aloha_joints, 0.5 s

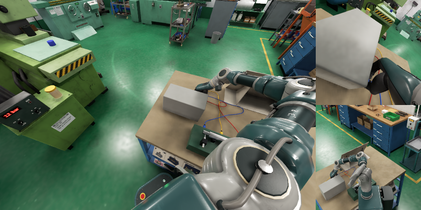R joints 85 90 -112 75 132 -51 -63, 401 -541 49, -15 5 -99, 86 49 -10, 9, tips 14 34 124, 24 56 125, 6 59 125, -10 43 56, -22 41 51. Torso joints 750. Base. Head -30 52. Camera 117 -44 615, 53 -30 -79, -50 -87 0
[1.488, 1.578, -1.958, 1.309, 2.298, -0.886, -1.108, 0.09, 0.014, 0.034, 0.124, 0.024, 0.056, 0.125, 0.006, 0.059, 0.125, -0.010, 0.043, 0.056, -0.022, 0.041, 0.051, 0.750, 0.000, 0.000, 0.000, -0.522, 0.909]

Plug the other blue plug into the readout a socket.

[1.486, 1.589, -1.953, 1.327, 2.288, -0.881, -1.097, 0.00, 0.016, 0.049, 0.119, 0.022, 0.048, 0.122, 0.006, 0.052, 0.122, -0.010, 0.043, 0.056, -0.021, 0.041, 0.052, 0.750, 0.000, 0.000, 0.000, -0.520, 0.908]
